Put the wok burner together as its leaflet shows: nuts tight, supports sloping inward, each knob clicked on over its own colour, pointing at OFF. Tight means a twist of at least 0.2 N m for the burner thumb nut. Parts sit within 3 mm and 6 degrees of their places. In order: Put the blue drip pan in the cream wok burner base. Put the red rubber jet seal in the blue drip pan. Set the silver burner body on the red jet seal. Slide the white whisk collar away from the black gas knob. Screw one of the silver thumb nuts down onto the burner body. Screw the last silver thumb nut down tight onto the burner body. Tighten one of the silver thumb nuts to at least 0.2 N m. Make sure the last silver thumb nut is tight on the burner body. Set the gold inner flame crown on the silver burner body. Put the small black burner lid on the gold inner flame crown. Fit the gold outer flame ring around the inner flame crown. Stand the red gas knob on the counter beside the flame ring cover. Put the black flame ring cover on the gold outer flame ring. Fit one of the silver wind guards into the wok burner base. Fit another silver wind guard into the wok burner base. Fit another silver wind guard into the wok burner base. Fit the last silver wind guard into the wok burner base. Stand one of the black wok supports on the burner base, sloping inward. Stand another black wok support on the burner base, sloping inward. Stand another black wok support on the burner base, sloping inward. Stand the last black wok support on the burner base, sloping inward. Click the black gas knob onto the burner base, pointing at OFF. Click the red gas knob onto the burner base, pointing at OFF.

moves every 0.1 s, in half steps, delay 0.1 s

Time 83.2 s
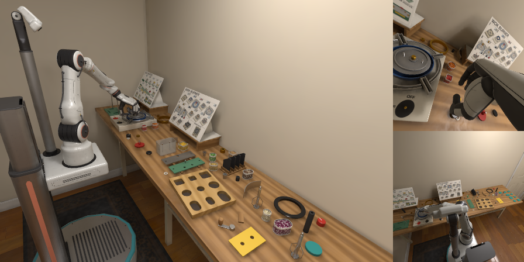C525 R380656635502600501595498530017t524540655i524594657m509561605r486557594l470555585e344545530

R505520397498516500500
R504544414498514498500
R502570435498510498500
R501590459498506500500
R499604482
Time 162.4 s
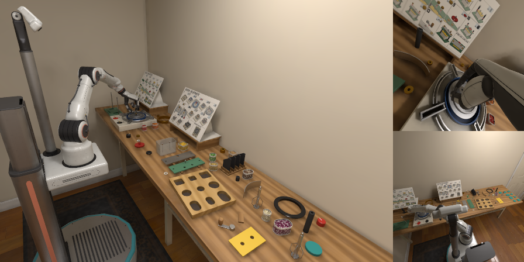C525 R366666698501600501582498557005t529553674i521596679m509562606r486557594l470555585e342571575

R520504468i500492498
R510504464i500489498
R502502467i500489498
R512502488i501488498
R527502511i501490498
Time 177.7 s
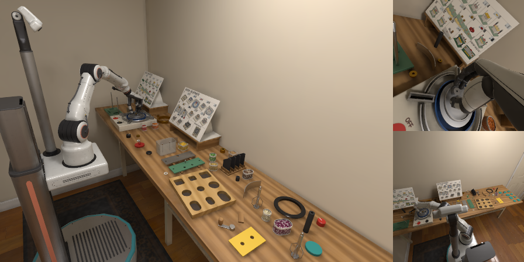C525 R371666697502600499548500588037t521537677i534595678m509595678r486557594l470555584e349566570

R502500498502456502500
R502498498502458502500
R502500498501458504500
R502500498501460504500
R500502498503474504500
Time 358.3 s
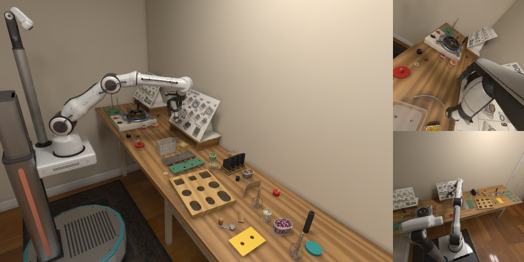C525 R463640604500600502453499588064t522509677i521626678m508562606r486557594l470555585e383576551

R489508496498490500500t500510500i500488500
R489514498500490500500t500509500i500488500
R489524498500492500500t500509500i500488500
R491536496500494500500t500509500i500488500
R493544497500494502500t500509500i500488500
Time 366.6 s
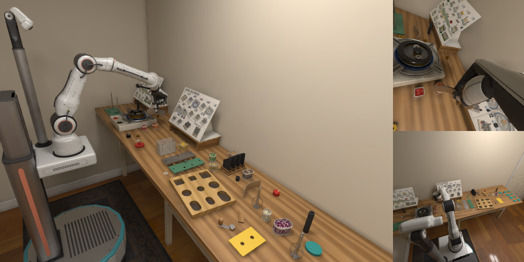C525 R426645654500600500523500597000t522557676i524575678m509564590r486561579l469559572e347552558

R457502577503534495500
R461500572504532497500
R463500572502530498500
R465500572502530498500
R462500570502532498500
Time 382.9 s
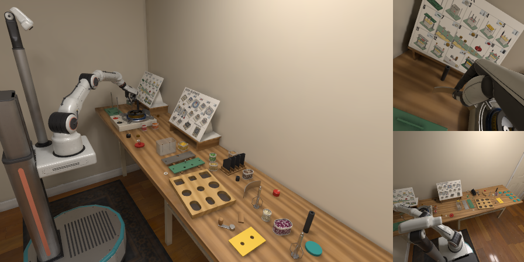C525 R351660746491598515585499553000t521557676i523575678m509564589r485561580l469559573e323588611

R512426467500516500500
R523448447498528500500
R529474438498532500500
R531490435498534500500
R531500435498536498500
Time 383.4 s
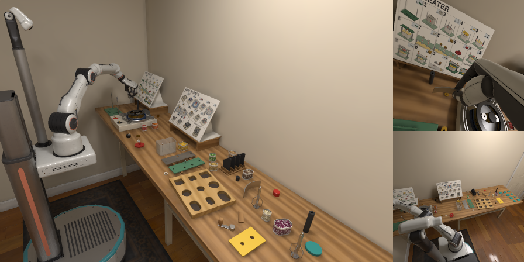C525 R357645735494598517594500534000t521557676i523575678m509564589r485561580l469559573e322579605

R531502435498538498500
R530502433498538498500
R530502433496536499500
R532502433496536499500
R534502433498538498500
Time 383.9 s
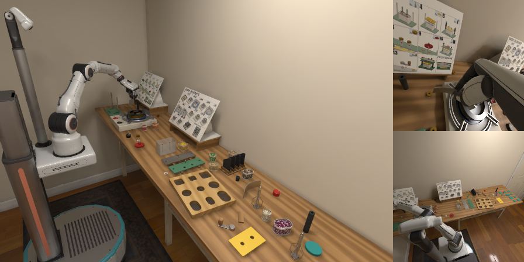C525 R365645718500598518600500501000t521557676i523575678m509564589r485561580l469559573e322571599

R532502433498536498500
R532502433496536501500
R532502433496536501500
R534502431498538498500
R532502431498538498500
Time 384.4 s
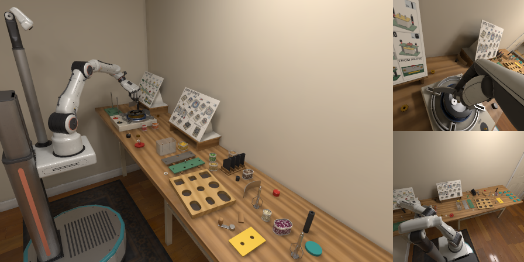C525 R375645701506598517594500467000t521557676i523575678m509564589r485561580l469559573e324567594

R532504433496536501500
R532504433496536501500
R532504433498538498500
R531504435498536498500
R531504435496536501500
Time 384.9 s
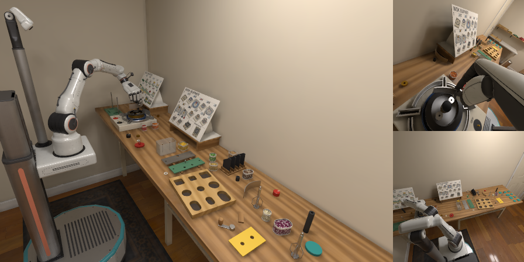C525 R384645683512598514578500437000t521557676i523575678m509564589r485561580l469559573e327564591

R532504433496538501500
R531512435498536500500
R523542449498528500500
R515570463498520500500
R509570480
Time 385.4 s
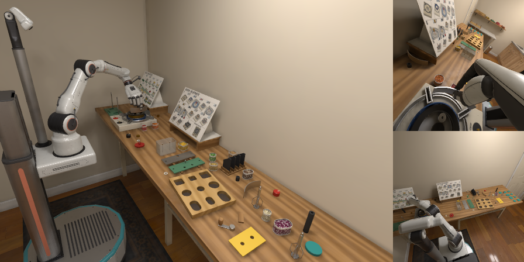C525 R392653668514599509555500416000t521557676i523575678m509564589r485561580l469559573e332565590

R504552491
R501526494t504516495
hold
hold
hold
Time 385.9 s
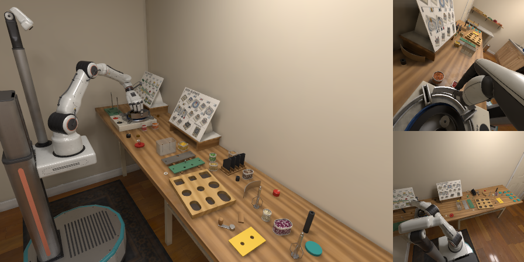C525 R392660667515599508554499416000t522557676i523575678m509564589r485561580l469559573e333566592

hold
hold
hold
R500502498
hold
hold
R499500496
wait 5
R502502498
R504504497504498501500
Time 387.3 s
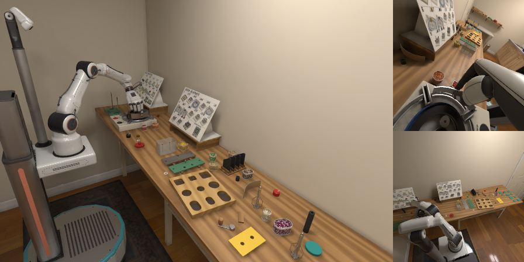C525 R392660667514599508554499416000t522557676i523575678m509564589r485561580l469559573e333566592

R504506497507496503500
R503508495
R502508498504498501500
R502510498
R499510496
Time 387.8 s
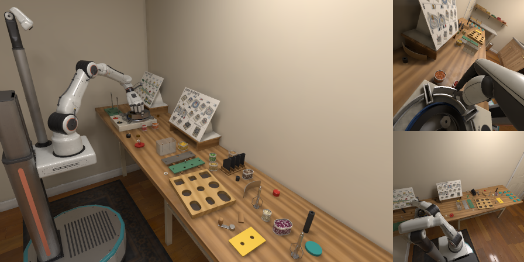C525 R393662667513598512556503417000t522557676i523575678m509564589r485561580l469559573e333565590

R500512498
R500510498
R500510498
R497510496
R499512496
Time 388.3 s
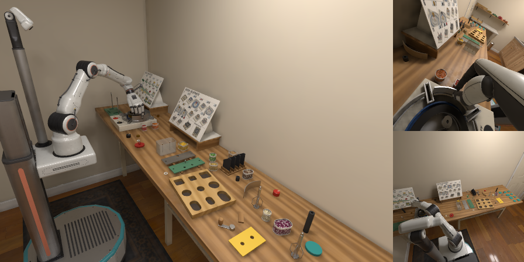C525 R393665667513598512556503417000t522557676i523575678m509564589r485561580l469559573e334566591

R499512496
R500512498
R500510498
hold
hold
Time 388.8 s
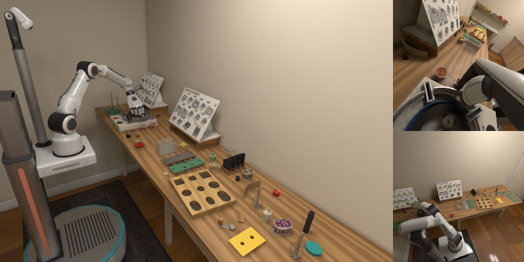C525 R393668667513598512556503417000t522557676i523575678m509564589r485561580l469559573e334566592

R499500496t502513495i502487495
Rt501505498i501495498
R499498496t500499500i500501500
R500496498t500499500i500501500
R500494498t500499500i499502500
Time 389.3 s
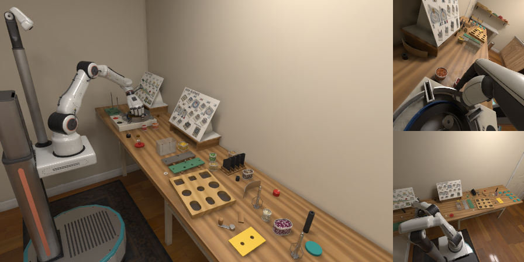C525 R393668667513598512556503417000t521556676i523576678m509564589r485561580l469559573e334566592

R500490498t501498500i500502500
R500472498t500495500i499505500m500499502r500499501l500499501
R500454498t500493500i499508500m500498507r501497504l501497504
R497450496m500499505r500499504l501497508
R499456496m499499509r500498509l500500505
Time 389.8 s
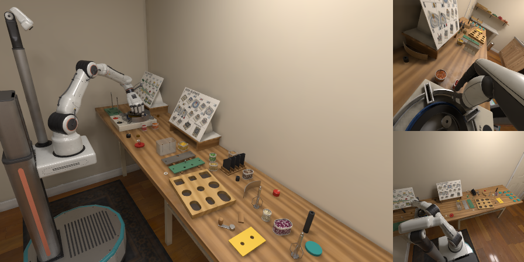C525 R393662667513598512556503417001t521550677i523582678m509563592r486559581l469557574e333565590

R500476498m499500507l501500503
R500492498m500500507r500500505l501500502
Rr500500503l501500502
Rm500500503r500500503l500500502
Rl500500502 B500501500
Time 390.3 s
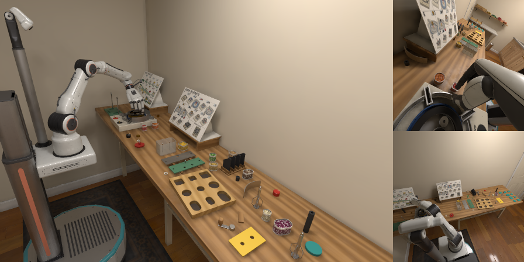C525 R393656667513598512556503417005t521547676i522586678m509562603r486558591l469556581e333563588

Rr500499502l500500502 B502507500
Rm500500501l501500502 B506518500
Rl501499501 B510531500
Rl501499501 B513542501
B515551501
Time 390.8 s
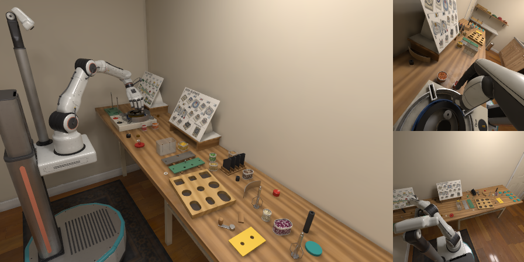C525 R391654674513598513556504417005t521547676i522586678m509562605r486557594l470556584e330563595

B517557500
B518558500
B518558501
B517555501
B514547501
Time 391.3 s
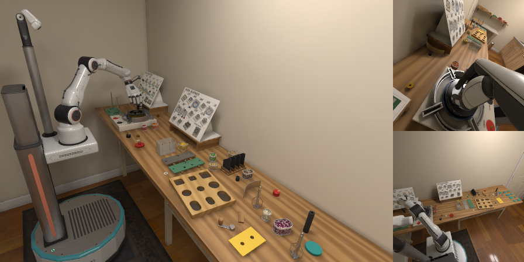C525 R380656705513598512556503417005t521547676i522586678m509562605r486557594l470555585e320564626

B512538500
B508527500
B504514500
hold
hold
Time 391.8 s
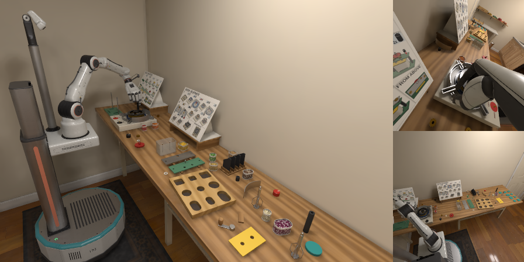C525 R374656723513598512556503417005t521547676i522586678m509562605r486557594l470555585e314563644

hold
hold
R518498478496500499500t500497500i500502500
R543494455491500498500
R561492436489498496500
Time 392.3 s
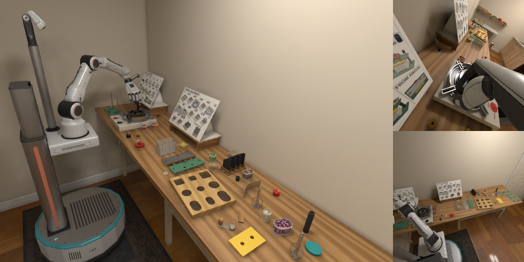C525 R377655719513599510556501417007t521546676i522587678m509562605r486557594l470555585e316563642

R568494428487498494500
R572492426484498493500i499501500
R573492423484498493500
R577492421484498493500
R579490422484500493500
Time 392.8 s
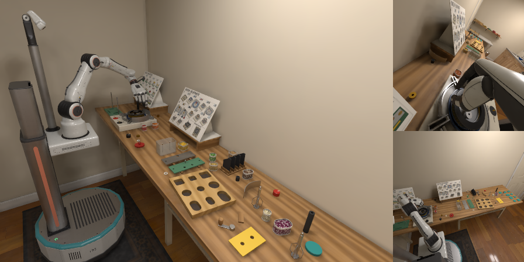C525 R394653702517599499558490419009t521544676i522588678m509562606r486557594l470555585e320560637

R582494428482500493500
R584500438482498493500
R589504455484498491500
R593506475484500491500
R597512494486500492500
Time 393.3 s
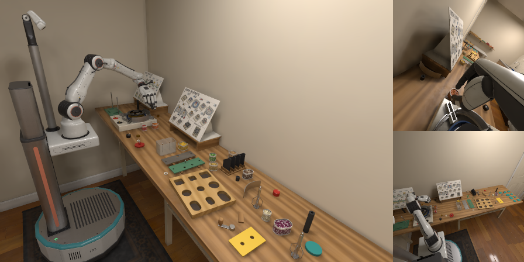C525 R417652684522597486558475423009t521544676i522588678m509562606r486557594l470555585e327561635

R599516508488498492500
R597518517488498492500
R593522519491498494500
R579532512493498495500
R565540498497498494500
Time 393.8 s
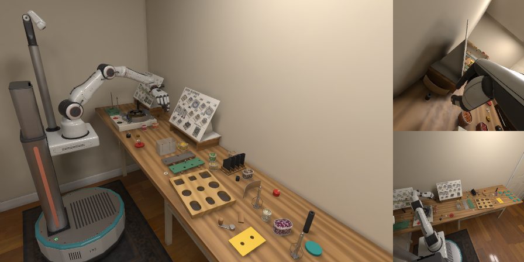C525 R444656686526593475557464426009t521544676i522588678m509562606r486557594l470555585e342579645

R547544489499498494500
R532542484
R523540483
R519536484
R510522490
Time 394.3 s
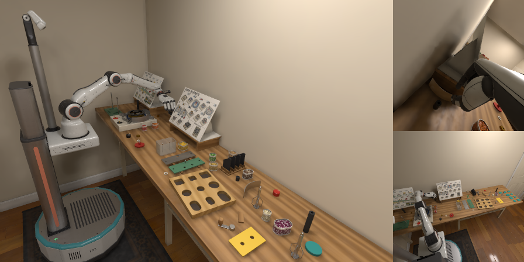C525 R456667684528592472557461428009t521544676i522588678m509562606r486557594l470555585e350590648

R501508496
hold
hold
hold
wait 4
R501504496
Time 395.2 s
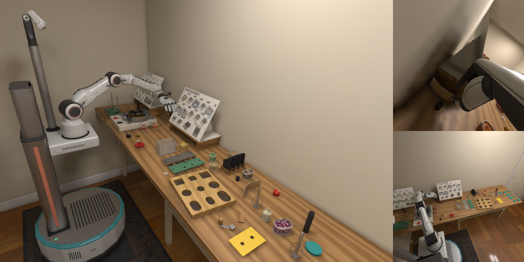C525 R458669683529592473557461428009t521544676i522588678m509562606r486557594l470555585e351591647

R503506495
R505510493
R505510493
R505510493500502500500
R505508493
